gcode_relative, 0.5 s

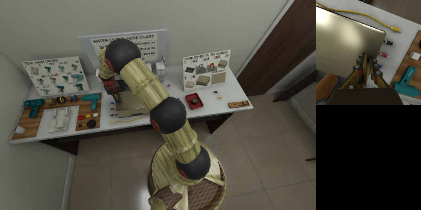R 674 119 128, 0 -1 -100, 3 100 -1, 6. Head -32 59. Camera 40 159 993, 43 -27 -86, -52 -85 1

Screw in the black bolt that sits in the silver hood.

G91 G1 X1.0 Y-0.7 Z0.6 A0.3 B-0.1 C-41.3 S0.0
